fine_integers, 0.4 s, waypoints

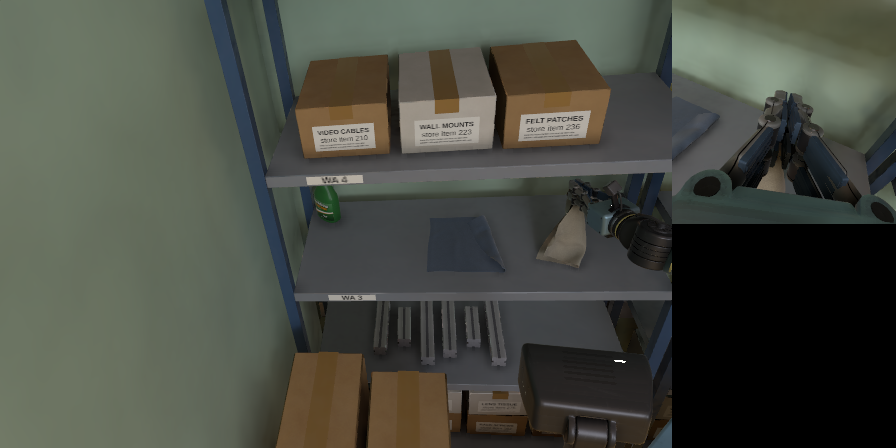R 332 565 177, 44 89 -14, 90 -44 0, 3. Camera -683 70 958, 43 66 -62, 77 -62 -12
33200,56495,17724,-16677,-10345,-14426,278

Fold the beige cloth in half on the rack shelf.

34579,55384,17724,-16694,-10304,-14470,0
